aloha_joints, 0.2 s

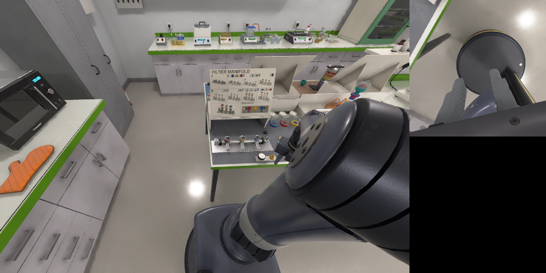R joints 45 4 111 0 65 -5, 263 -200 257, 0 0 -100, -64 -77 0, 34. Torso joints 528. Base. Head -6 49. Camera 18 145 751, 65 -7 -75, -11 -99 0
[0.780, 0.062, 1.942, 0.002, 1.136, -0.092, 0.31, 0.528, 0.000, 0.000, 0.000, -0.106, 0.855]

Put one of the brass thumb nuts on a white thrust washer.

[0.781, 0.063, 1.941, 0.002, 1.136, -0.093, 0.31, 0.528, 0.001, -0.006, 0.000, -0.106, 0.855]
